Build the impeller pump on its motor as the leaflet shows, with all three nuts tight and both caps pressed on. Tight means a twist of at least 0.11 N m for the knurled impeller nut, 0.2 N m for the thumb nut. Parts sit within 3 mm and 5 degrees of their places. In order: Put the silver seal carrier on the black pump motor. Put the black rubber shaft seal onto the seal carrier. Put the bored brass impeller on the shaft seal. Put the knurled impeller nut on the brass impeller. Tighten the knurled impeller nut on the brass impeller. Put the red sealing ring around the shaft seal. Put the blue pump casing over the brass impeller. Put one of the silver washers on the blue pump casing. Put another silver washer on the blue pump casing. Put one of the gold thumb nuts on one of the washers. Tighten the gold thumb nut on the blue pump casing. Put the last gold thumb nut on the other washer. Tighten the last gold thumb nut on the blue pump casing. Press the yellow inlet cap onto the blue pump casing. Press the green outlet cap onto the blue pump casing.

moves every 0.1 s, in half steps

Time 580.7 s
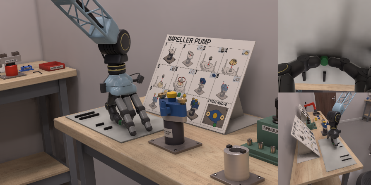C514 R477618622500600500553500415015t500479657i530617664m500517659r470617663e422478549

Rt500506498i500492506r500492505
hold
Ri500492505r500492505
Ri500493505r500492505
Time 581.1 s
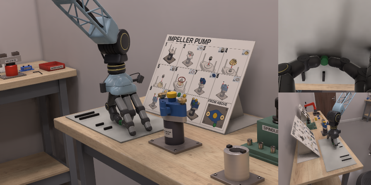C514 R477618622501600499553498415015t500479657i530614666m500517659r470613666e423478549

hold
R496502504i500492505r500492505
R498498504i500494504r500492505
R498492502
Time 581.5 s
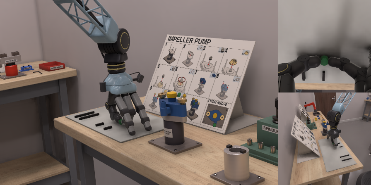C514 R477617622501600499553499415015t500479657i530611668m500517659r470609668e423477549

R498486502i500492505r500492505
R498480500r500492505
R498478500i500495503r500492504e489492493
R498482500i500496502r500491504
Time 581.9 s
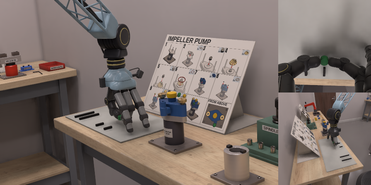C514 R476613623500600500553500415015t500479657i530604672m500517659r470600674e421475548

hold
hold
Ri500497501
hold
R502486498i500496501
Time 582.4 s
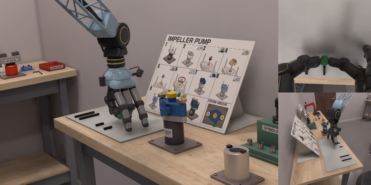C514 R476613623500600500553500415015t500479657i530599675m500517659r470595676e420475548

R504462496i500496502
R505436493
R507416491e471450493
R511406487
